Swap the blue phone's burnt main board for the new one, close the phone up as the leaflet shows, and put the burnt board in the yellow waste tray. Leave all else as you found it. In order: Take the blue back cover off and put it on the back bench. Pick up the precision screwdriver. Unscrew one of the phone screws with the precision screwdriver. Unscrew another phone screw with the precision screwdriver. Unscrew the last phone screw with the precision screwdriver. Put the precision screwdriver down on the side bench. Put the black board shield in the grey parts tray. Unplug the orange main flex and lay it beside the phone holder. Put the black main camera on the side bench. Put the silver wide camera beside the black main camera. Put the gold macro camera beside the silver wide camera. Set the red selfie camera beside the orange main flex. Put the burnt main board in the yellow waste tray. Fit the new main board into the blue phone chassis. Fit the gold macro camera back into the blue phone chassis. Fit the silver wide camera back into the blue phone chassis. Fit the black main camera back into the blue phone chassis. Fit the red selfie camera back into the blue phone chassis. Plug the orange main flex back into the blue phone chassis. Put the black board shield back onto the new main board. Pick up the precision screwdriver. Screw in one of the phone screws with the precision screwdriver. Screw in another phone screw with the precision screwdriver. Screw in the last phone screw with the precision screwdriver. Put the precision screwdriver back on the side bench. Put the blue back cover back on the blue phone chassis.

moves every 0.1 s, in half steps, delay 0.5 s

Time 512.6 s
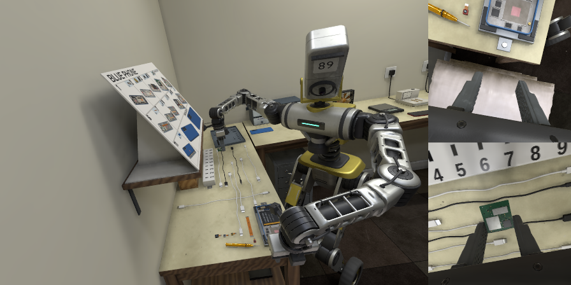C524 R489632519503600500493500600038e531575576 L528643352499594534600500505050e596595358

R513502400501502497500
R517500396501502497500
R519500395500500496500
R519502395498500496500
R520504397498502496500
R522504400
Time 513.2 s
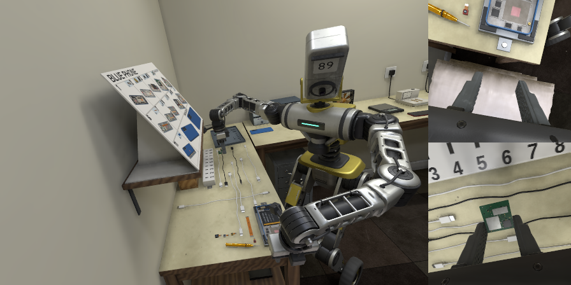C524 R491633502505600500493500600038e516584568 L528643352499594534600500505050e596595358

R524502401501500497500e452516401
R523500402500500496500e460492403
R523500402e469484408
R524502401498500496500e476486404
R528502399500500496500
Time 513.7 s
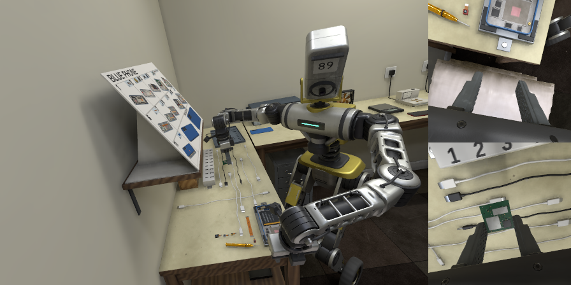C524 R496633476508600500494500600038e496599542 L528643352499594534600500505050e596595358

R530504398500500496500
R530506398498500496500
R531508397498502496500
R533506396498502496500
R533506401498500496500
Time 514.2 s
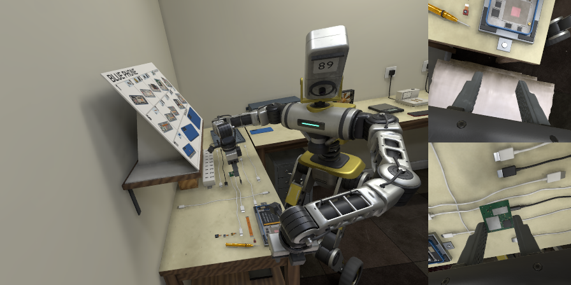C524 R504634446512599501495500600038e488596514 L528643352499594534600500505050e596595358

R533508405498500496500
R533508410498500496500
R534508414498500496500
R531510422500500496500
R529512428500500496500
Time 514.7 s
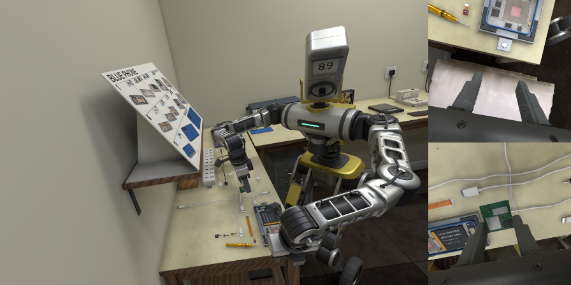C524 R512635420516599501495500600038e492597486 L528643352499594534600500505050e596595358

R531514434
R530516441
R528518451497500499500
R524520460
R515520474
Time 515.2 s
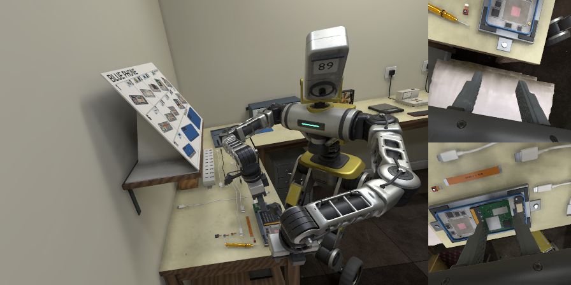C524 R522638396520598502495499600038e504596464 L528643352499594534600500505050e596595358

R506516486
R502512495
R500508500
R500504500
hold
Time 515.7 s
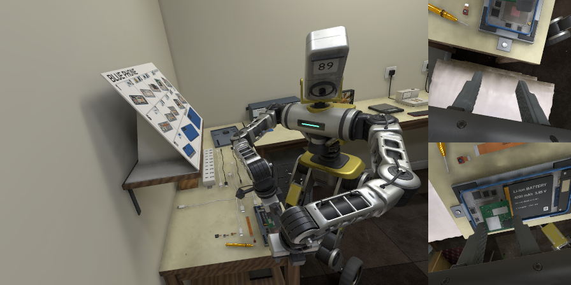C524 R530642382521598501495500600038e514596453 L528643352499594534600500505050e596595358

hold
R502502499500502500500
R502506499
R502506499
R502506499500502500500
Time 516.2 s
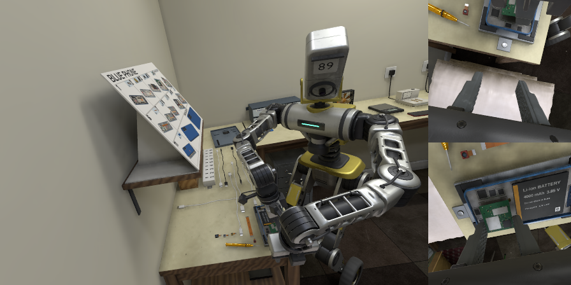C524 R530645381521598501495500600038e515597453 L528643352499594534600500505050e596595358

R502506499
R501506497500502500500
R501504497
hold
hold
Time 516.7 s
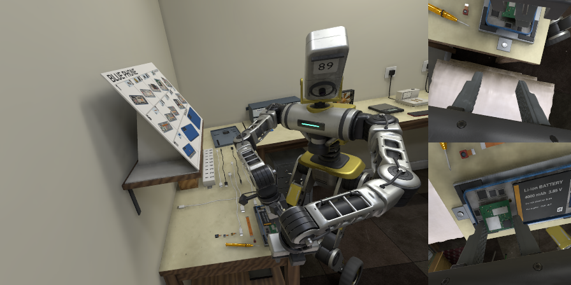C524 R531646381521598500497500600038e515598453 L528643352499594534600500505050e596595358

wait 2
R501502502498500501500
R501502502497500499500
R498502501
R498502501497498499500
hold
R500502500
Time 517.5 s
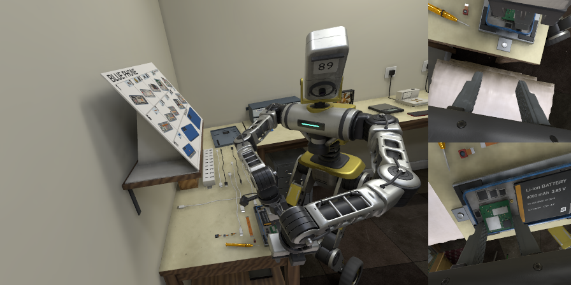C524 R531647381521598500498501600038e515598453 L528643352499594534600500505050e596595358

hold
hold
hold
hold
R501500497
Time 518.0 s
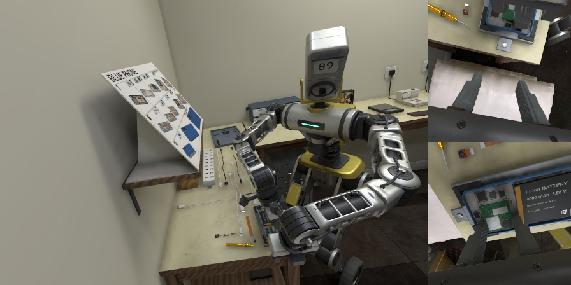C524 R531647381521598498497503600038e514599454 L528643352499594534600500505050e596595358

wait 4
R500502500
hold
R500502500
hold
R499504503
hold
hold
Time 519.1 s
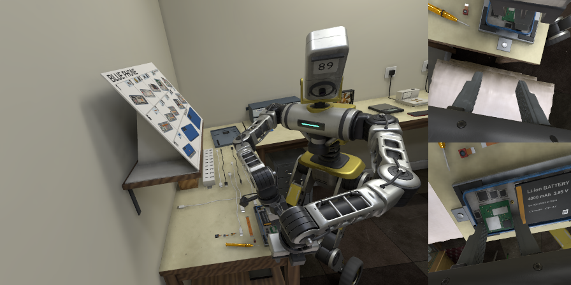C524 R531648381521598498497503600038e514599453 L528643352499594534600500505050e596595358

hold
hold
hold
hold
R497502504
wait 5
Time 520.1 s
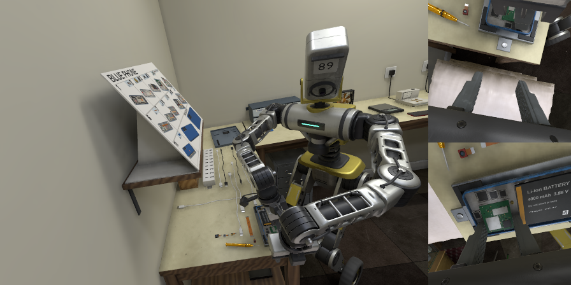C524 R531648381521598498497503600038e514599454 L528643352499594534600500505050e596595358

hold
R498502501500500500504
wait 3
R498502501
hold
R498500501501500502505
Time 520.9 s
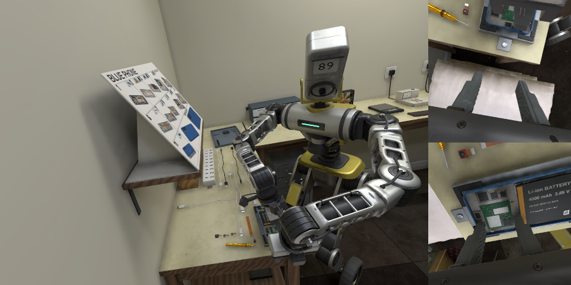C524 R531648381521598497497503600042e514599454 L528643352498594534600500505050e596595358

hold
hold
hold
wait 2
R498498501500500500503
R498496501500500500485
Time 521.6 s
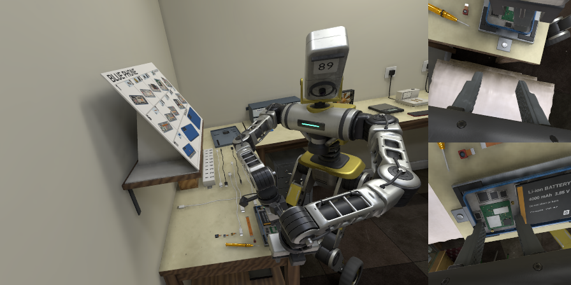C524 R531648381521598498497503600043e514599454 L528643352499594534600500505050e596595358

R498494501
R503494501503500501478
R505498502
R508500502504498500495
R506502503
R503502501
R500504500
hold
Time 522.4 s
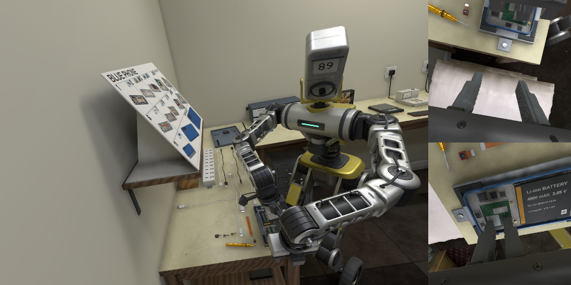C524 R531647381521598499497502600002e514598453 L528643352499594534600500505050e596595358

R503502501
hold
hold
hold
hold
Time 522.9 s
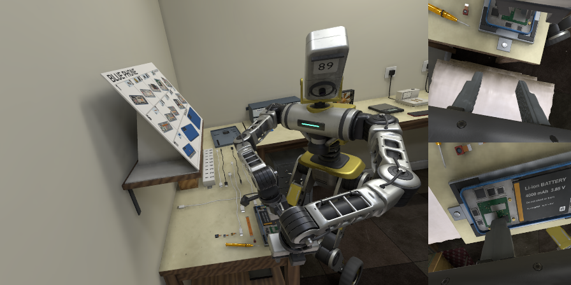C524 R532647381521598501496500600000e515599453 L528643352499594534600500505050e596595358

R500502500
hold
R500504500
hold
R500504500
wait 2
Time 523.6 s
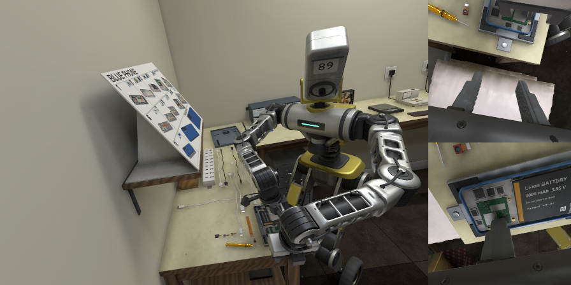C524 R532648381521598501496500600000e515599453 L528643352499594534600500505050e596595358

R500502500
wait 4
R498502501
hold
hold
R498504501
hold
R499502503
hold
hold
R500502500
hold
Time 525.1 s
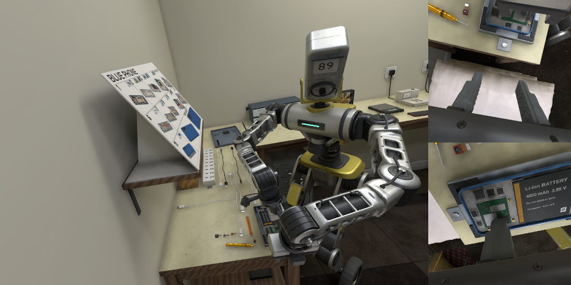C524 R532648382521598500496500600000e515599453 L528643352498594534600500505050e596595358

hold
hold
R500504500
R500506500
hold
R500508500
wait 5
R500506500
hold
hold
hold
R500500500 L498496496496508500503
R500492500 L497494495491516500497
R500484500 L495492498487524500500
R499478503501498502500 L492490498483528502497
R494478514498490510500 L488490499484530504500
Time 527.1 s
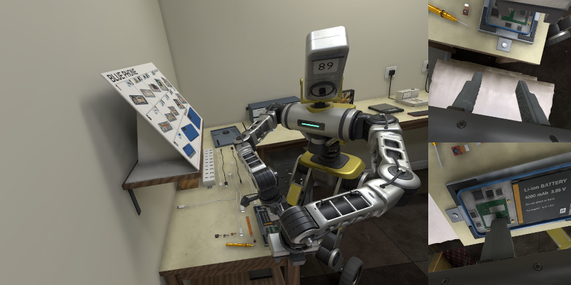C524 R532648382521598500496500600000e514599453 L528643352499594534600500505050e596595358

R488478529496482518500 L486494503485530506500e493486504
R481480546497478520500 L482494505483530507500
R481482558498478522500 L480492506484530508496
R480486560496478522500 L477494508484530508500
R481488558495478521500 L473494510484532508497
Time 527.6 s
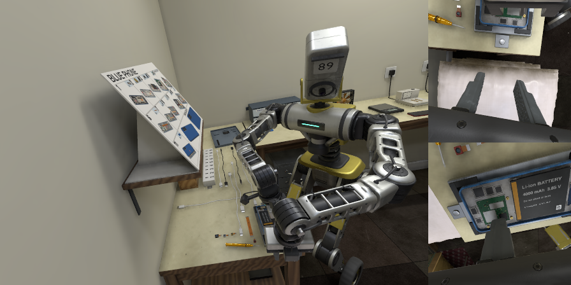C524 R531644383517598501493500600000e513597454 L526641351503598522598501482044e593592360

R481494546495478521500 L471494513486532508500
R485496531494478519500 L472496515486530508500
R488498520492476518500 L473498517484530508500
R489500517489476517500 L471498518484530508496
R490500515488476516500 L468500521488528511500
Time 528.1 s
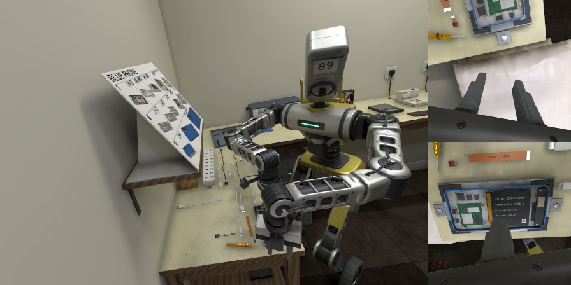C524 R526640396499600498474501596000e502593466 L521639353501600507590502456037e591590361

R490500512488478516500 L466504525490528515497e498498501
R492502511488478516500 L463506533491530516500
R492502511489476517500 L460504539492530518500
R491500509489476517500 L460506544492530518500
R492502506488476516500 L460506544491528516496
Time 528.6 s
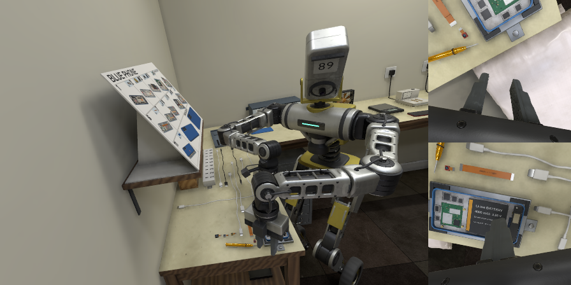C524 R522639404481597485450503587000e496592475 L511638358492599493571501429033e588589363

R494502506488476516500 L458506545491528516500
R496502505489478517500 L458506545491530516497
R496502500487478518500 L464508539491530516500
R495502498486476516500 L469508535493528517500
R495502498484478513500 L475508529494524514500
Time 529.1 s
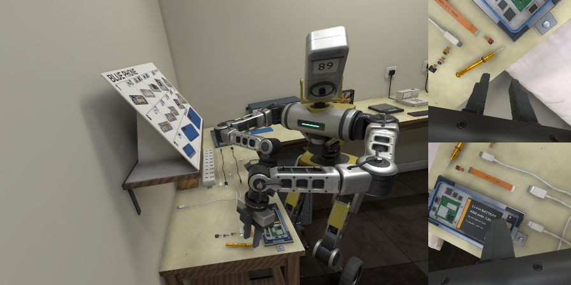C524 R520639407472591471433503574000e493591482 L502640367475596489550503413026e586591364

R496502497481478510500 L479510525496520514495e500506500
R497502495481478510500 L484514525498518510500
R497502495481480510500 L486516521500514509500
R498502496481480510500 L487518518500512509500
R499500498482482509500 L490516515498512508497
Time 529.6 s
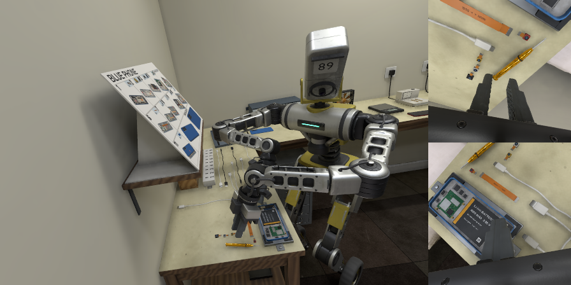C524 R518640407467580450417500556000e490593490 L491642379456589490522500402023e584594366

R498500496486486508500 L494514510498510505507
R499500498489490506500 L497510506500508504500
R499500498495494503500
hold
hold
